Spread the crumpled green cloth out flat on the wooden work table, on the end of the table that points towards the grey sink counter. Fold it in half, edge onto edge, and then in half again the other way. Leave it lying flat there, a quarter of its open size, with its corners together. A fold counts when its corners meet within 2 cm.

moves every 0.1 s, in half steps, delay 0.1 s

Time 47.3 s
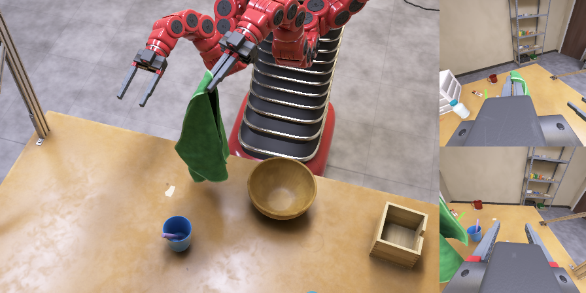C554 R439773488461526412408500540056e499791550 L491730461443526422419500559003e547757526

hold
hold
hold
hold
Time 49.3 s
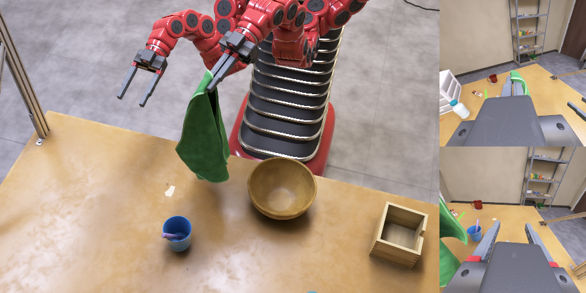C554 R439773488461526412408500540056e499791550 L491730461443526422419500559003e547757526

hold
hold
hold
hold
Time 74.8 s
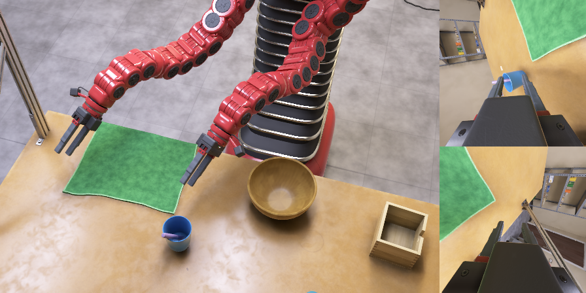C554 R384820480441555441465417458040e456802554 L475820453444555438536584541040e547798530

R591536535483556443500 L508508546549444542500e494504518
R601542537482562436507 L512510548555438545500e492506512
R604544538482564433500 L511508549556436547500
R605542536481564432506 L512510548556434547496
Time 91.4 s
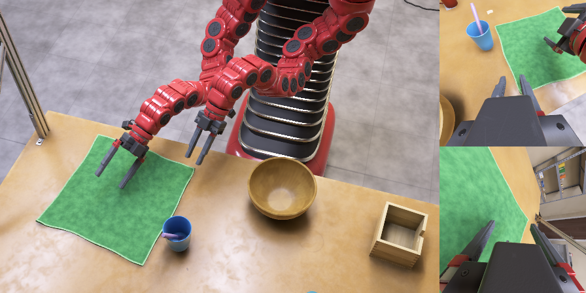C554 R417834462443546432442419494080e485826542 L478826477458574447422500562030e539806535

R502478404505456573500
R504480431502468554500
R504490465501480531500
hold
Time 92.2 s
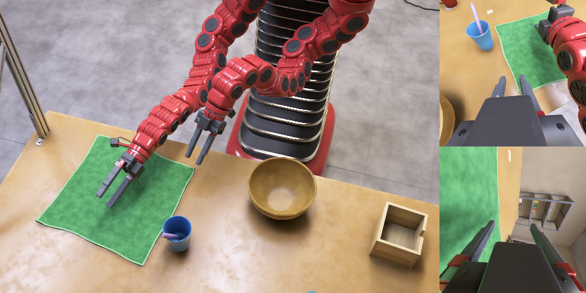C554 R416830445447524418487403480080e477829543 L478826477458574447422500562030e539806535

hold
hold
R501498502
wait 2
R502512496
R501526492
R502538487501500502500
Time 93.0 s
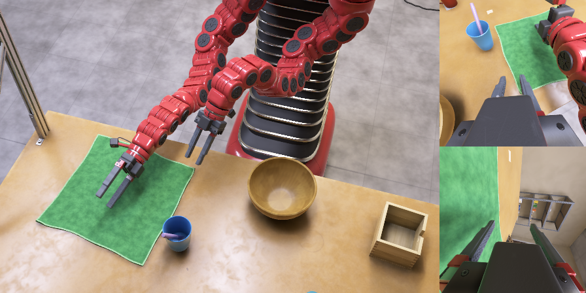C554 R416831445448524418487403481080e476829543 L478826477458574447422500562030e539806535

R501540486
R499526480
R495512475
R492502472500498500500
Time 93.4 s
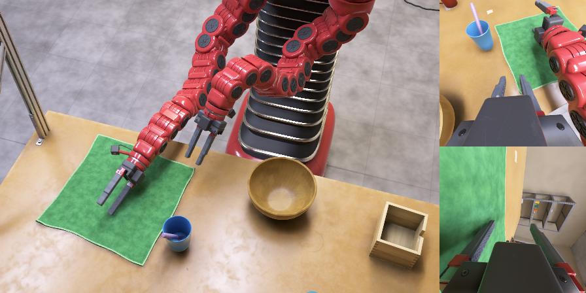C554 R416837442447524418487403480080e475831542 L478826477458574447422500562030e539806535

R492502472
R492502472
R491500471
R490502469
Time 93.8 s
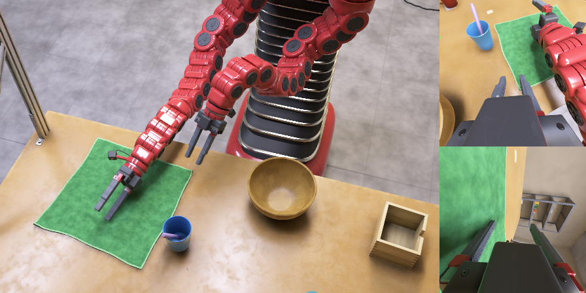C554 R415838439448524418487403480079e472828539 L478826478458574447422500562030e539806535

R491502471
R492500472
R491502471
R492502470503498500500
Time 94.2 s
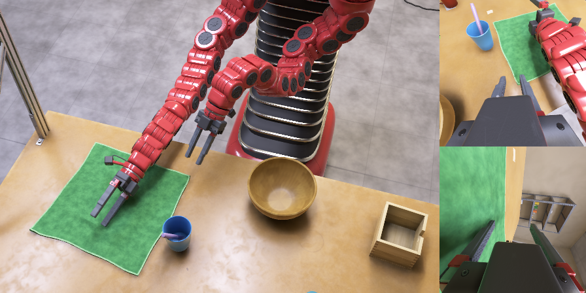C554 R413838433448524418488403480079e469824535 L478826478458574447422500562030e539806535

R492500472502498499500
hold
hold
R502500499
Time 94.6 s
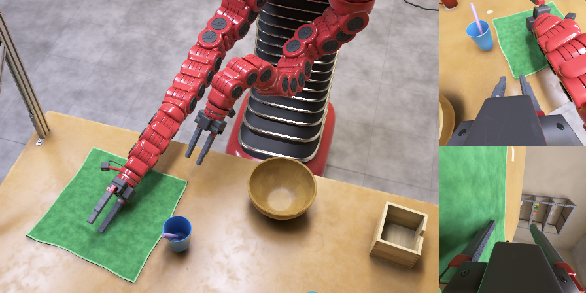C554 R411838428449524418488403479079e468817530 L478826477458574447422500562030e539806535

hold
hold
hold
R509480513
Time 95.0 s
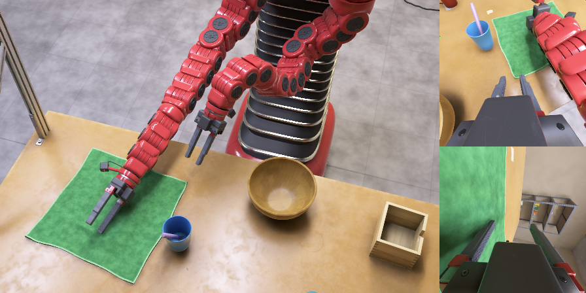C554 R411837428449524418487403479079e468816529 L478826477458574447422500562030e539806535

R514460525
R514446541499504496500
R511442549497506490494
R504460560495514478500
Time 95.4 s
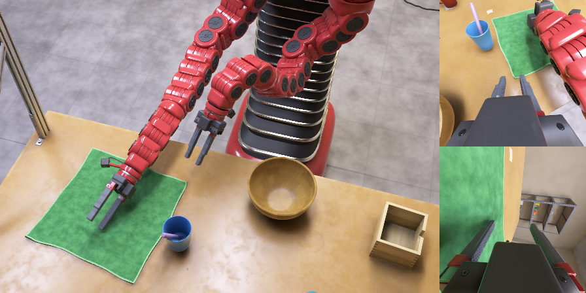C554 R412834431449525418487403479080e468818533 L478826477458574447422500562030e539806535

R496478566493518467490
R490494572490524461500 L501498502
R487502577489526457495 L497500500500500500506
R486504578489528457500 L478518493498500501500
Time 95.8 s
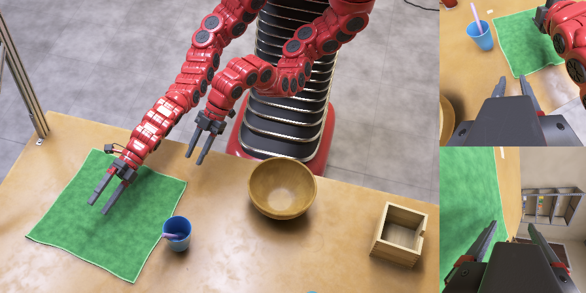C554 R412830440446530421471406484070e471821538 L478826477458574447422500562030e539806535

R487510580491528455496 L453538485497500503512
R486510578491526455500 L432556479494500505500
R486510578491526455496 L422560477492500507506
R486508578491528455500 L421566478492500507500
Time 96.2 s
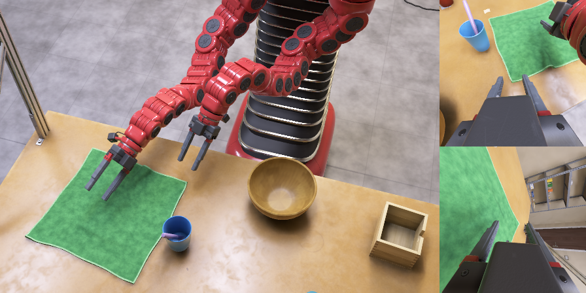C554 R410831453444539427447415495061e474824541 L472831475457573447422500562042e534808537

R488510579492528454495 L425564480492500507500
R488506579492528454500 L446560486
R488508579492526454496 L471554494
R487508580491528455500 L498542494
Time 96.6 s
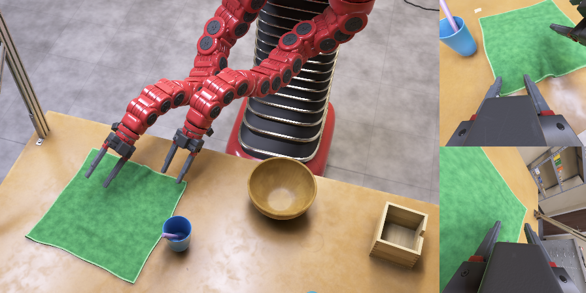C554 R408833463444547432431428507052e474825544 L461841472456571446422499562048e525811541

R488512579492526454495 L516534494
R488510579492528454500 L528518489
R488508579492526454496 L535504486
R490510580492526454500 L531484490498500501500
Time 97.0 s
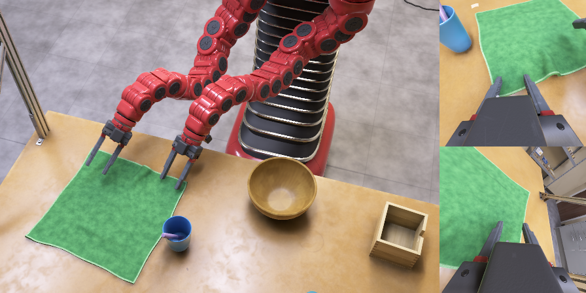C554 R405835477448558437416451523043e472823547 L460848471455570445422500562048e526816541

R491508579491526455496 L523466496498498501490
R491508579489526454500 L519454507502494499490
R491508579491526453495 L525454513505488496482
R488508579491526453500 L534456521509480495500
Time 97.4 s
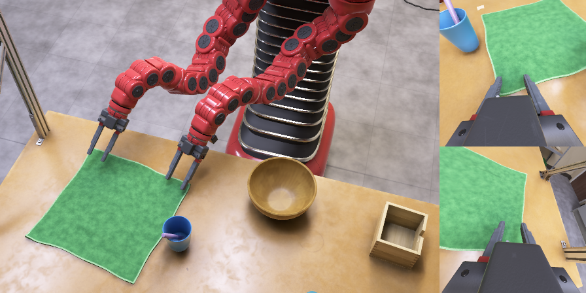C554 R404837489455567441411473538035e467821552 L465845470456570444421500562044e530816539

R492506576493524456500 L541462526510476494500
R494502555494518468500 L534472521509480495500
R499500533497510481500
L511494504503494497500
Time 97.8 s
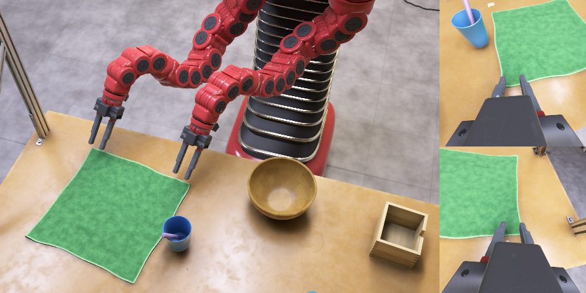C554 R402839501464574443414496550030e461819558 L470839473463573443415499553030e529811541

hold
hold
hold
hold
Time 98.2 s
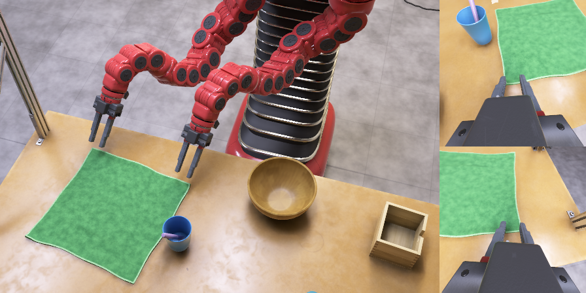C554 R402839502465574443414500552030e460818559 L471838473466574443414499551030e528810541

hold
R500510500500502500500 L499512498
R497522497 L496526493500502500500e498510501
R496534495 L494538490e498516501
R495538494500502500500 L494540487497504500500e498518501
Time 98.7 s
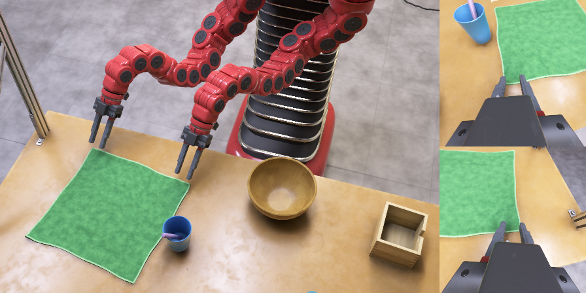C554 R402840502465575443415500552030e460819559 L470840473466575443414500551030e527811542

R496538495500504500500 L495542491e497522500
R498536494 L495540491
R500526497 L498526494500502500500
L500514497
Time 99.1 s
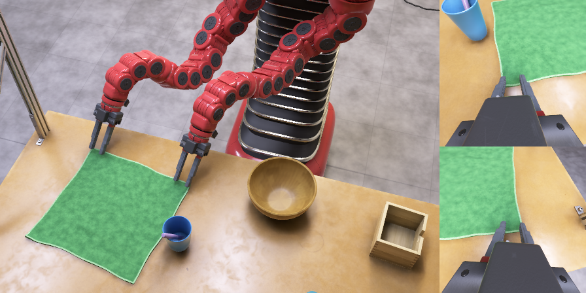C554 R400848501464575444416500554030e461823559 L469848471465574443415500552030e527814542

hold
R500500500498500501493 L501500502500500500492
hold
hold
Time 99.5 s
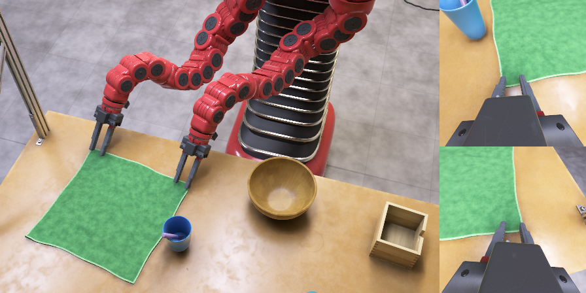C554 R400848501464574444416500554030e461825559 L469849471465574443415500553023e527815541

hold
R501500502500500500493 L503500500500500500495
hold
R501500502502502499494 L503498500500500500493
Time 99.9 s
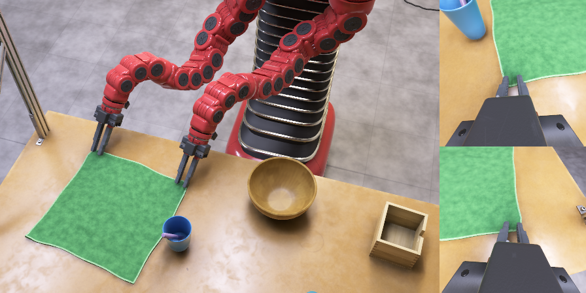C554 R400848501464574443416500554017e461825559 L469849471465574443415500553018e527815542

hold
R500500503500502500496 L504498499500500500496
R500498503500500500500
R498496504 L506496498
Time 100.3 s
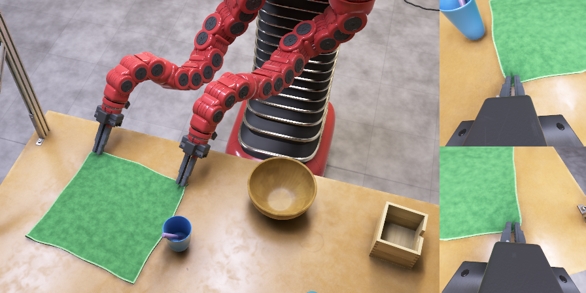C554 R401848500464574443416501554006e461825559 L468849471464574443415500553006e527815542

hold
hold
L506496498
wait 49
R497494503 L507494499
R498480504 L506480500
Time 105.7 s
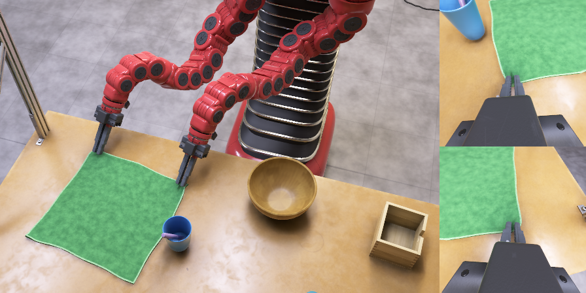C554 R401848500465574443416501554006e461824559 L468848471464574444415500553006e527814541

R498462507 L507462502
R498444513 L507444508
R496434517498500504500 L507434515
R495424525491500508500 L507424526496498501500
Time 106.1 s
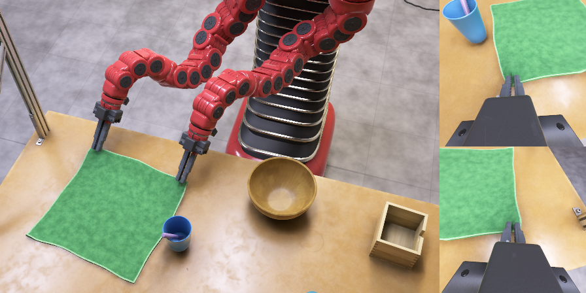C554 R401843501465574443416501554006e460822559 L468843472464574444415500553006e527812541

R495416531482502513500 L507416536494498502500
R494408539475502517500 L509410547493498504500
R494404545473502518500 L507404554491500505500
R494404548476500518500e507486520 L508408559493500504500e502482514
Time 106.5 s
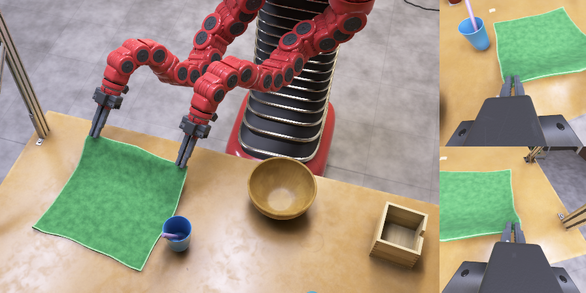C554 R400831506460566437416501554006e461819560 L469831478463572441415500553006e527808543

R493408551479500515500 L508410559493498504500e494466529
R492410552482502513500 L510414560494498502500
R492414552484502512500 L511416562496498501500
R492414555485502510500 L511416565496498501500
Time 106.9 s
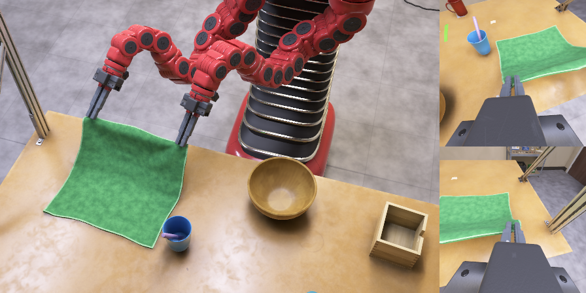C554 R400817513456555429416501554006e462817564 L469817488461569439415500553006e527804547

R495420549487500509495e505456515 L510420560496498501495e482454547
R499442535491500508500e511458506 L505442546
R500464521494500505500
hold
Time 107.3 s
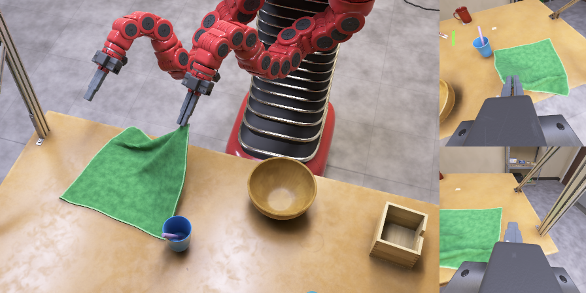C554 R398806520453548426416500554000e461811567 L470806496461567437415500553003e526798553

hold
hold
L503496503
hold
